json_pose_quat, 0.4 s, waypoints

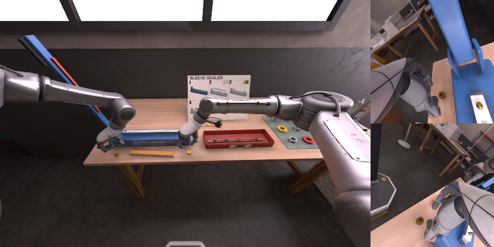R 547 -15 57, 0 0 -100, -44 90 0, 16, tips 16 29 122, 17 73 123, 7 47 80, -11 44 71. L 533 357 57, 0 0 -100, 45 -89 0, 15, tips 16 -29 123, 18 -73 124, 7 -47 80, -11 -43 71. Base. Head 0 40. Camera 142 0 550, 76 0 -65, 0 -100 0
{"right": {"position": [0.547, -0.015, 0.057], "rotation": [0.001, -0.226, 0.974, 0.001], "gripper": 0.016, "thumb": [0.016, 0.029, 0.122], "index": [0.017, 0.073, 0.123], "middle": [0.007, 0.047, 0.080], "ring": [-0.011, 0.044, 0.071]}, "left": {"position": [0.533, 0.357, 0.057], "rotation": [0.002, 0.973, 0.231, 0.000], "gripper": 0.015, "thumb": [0.016, -0.029, 0.123], "index": [0.018, -0.073, 0.124], "middle": [0.007, -0.047, 0.080], "ring": [-0.011, -0.043, 0.071]}, "base": [0.000, 0.000, 0.000], "head": [-0.001, 0.698]}

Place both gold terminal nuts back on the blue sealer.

{"right": {"position": [0.546, -0.019, 0.006], "rotation": [0.002, -0.271, 0.963, -0.003], "thumb": [0.016, 0.030, 0.122], "index": [0.017, 0.072, 0.123], "ring": [-0.011, 0.044, 0.072]}, "left": {"position": [0.531, 0.360, 0.006], "rotation": [0.002, 0.963, 0.270, -0.001], "thumb": [0.017, -0.031, 0.123], "index": [0.018, -0.071, 0.124]}}
